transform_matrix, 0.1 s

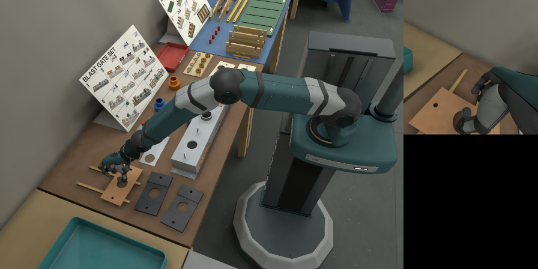R 293 -710 869, 32 -7 -94, -12 -99 3, 20, tips 16 22 107, 17 72 108, 6 44 74. Base. Camera 728 -204 1801, -60 -20 -78, -26 96 -4
matrix: 0.938 -0.122 0.325 0.293 -0.106 -0.992 -0.068 -0.710 0.331 0.030 -0.943 0.869; gripper: 0.020; thumb: 0.016 0.022 0.107; index: 0.017 0.072 0.108; middle: 0.006 0.044 0.074
base: 0.000 0.000 0.000

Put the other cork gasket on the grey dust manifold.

matrix: 0.940 -0.119 0.320 0.286 -0.100 -0.992 -0.075 -0.720 0.327 0.038 -0.944 0.859; gripper: 0.021; thumb: 0.017 0.023 0.107; index: 0.016 0.071 0.108; middle: 0.007 0.044 0.074
